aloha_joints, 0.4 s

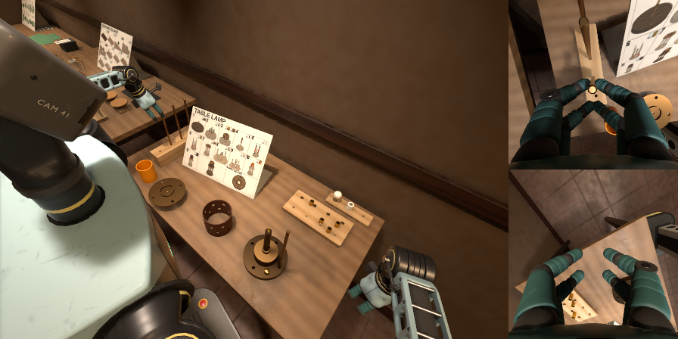R joints 71 63 -85 95 -100 79 50, 480 -326 191, 0 0 -100, -96 29 0, 28, tips 18 -22 131, 19 22 131, -19 22 131, -19 -22 131. L joints 100 108 -107 75 -81 66 -122, 325 692 246, 31 1 -95, 5 -100 0, 4, tips 19 9 131, 19 -11 131, -19 -5 130, -19 6 130. Torso joints 791. Base. Camera 132 -285 857, 42 55 -72, 81 -59 2
[1.741, 1.878, -1.871, 1.313, -1.418, 1.154, -2.124, 0.03, 0.019, 0.009, 0.131, 0.019, -0.011, 0.131, -0.019, -0.005, 0.130, -0.019, 0.006, 0.130, 1.247, 1.097, -1.488, 1.663, -1.737, 1.375, 0.869, 0.25, 0.018, -0.022, 0.131, 0.019, 0.022, 0.131, -0.019, 0.022, 0.131, -0.019, -0.022, 0.131, 0.791, 0.000, 0.000, 0.000]

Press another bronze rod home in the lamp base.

[1.771, 1.899, -1.720, 1.348, -1.487, 1.320, -2.085, 0.00, 0.019, -0.005, 0.124, 0.019, 0.010, 0.121, -0.019, 0.011, 0.121, -0.019, -0.011, 0.121, 1.248, 1.098, -1.488, 1.663, -1.736, 1.375, 0.868, 0.25, 0.018, -0.022, 0.131, 0.019, 0.022, 0.131, -0.019, 0.022, 0.131, -0.019, -0.021, 0.130, 0.790, 0.000, 0.000, 0.000]
